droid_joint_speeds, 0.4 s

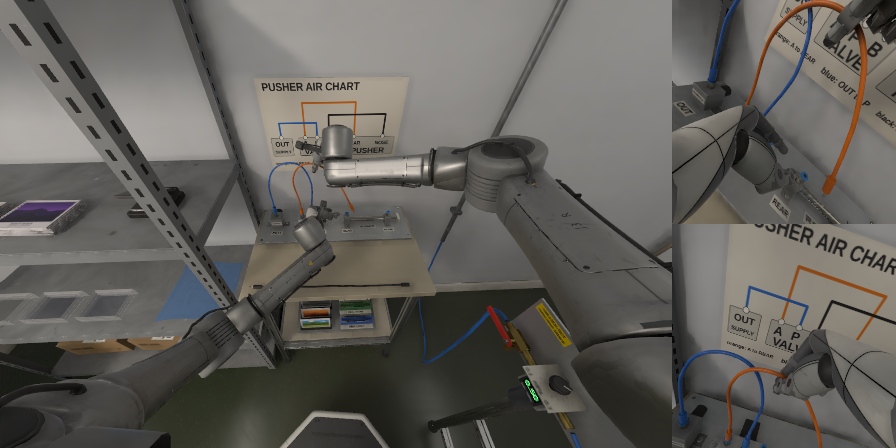R joints 88 25 -89 77 38 -48 103, 817 113 272, 23 33 -91, 97 -1 24, 0, tips 18 45 135, 19 56 136, 7 48 68, -11 47 60. L joints 30 13 -37 84 -17 -52 134, 777 53 107, 62 -65 -45, -64 -74 18, 13, tips 15 -30 134, 16 -72 136, 7 -47 80, -11 -43 72. Torso joints 817. Base. Head 3 44. Camera 140 5 669, 71 4 -70, 5 -100 0

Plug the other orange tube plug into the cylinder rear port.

[-0.02, 0.00, 0.02, -0.01, -0.04, 0.06, 0.00, 1.00, 0.000, 0.000, 0.000, 0.000, 0.000, 0.000, 0.000, 0.000, 0.000, 0.000, 0.000, 0.000, 0.03, -0.02, 0.01, -0.06, 0.00, 0.03, 0.00, 0.87, 0.000, 0.000, 0.000, 0.000, 0.000, 0.000, 0.000, 0.000, 0.000, 0.000, 0.000, 0.000, 0.000, 0.000, 0.000, 0.000, 0.00, 0.00]
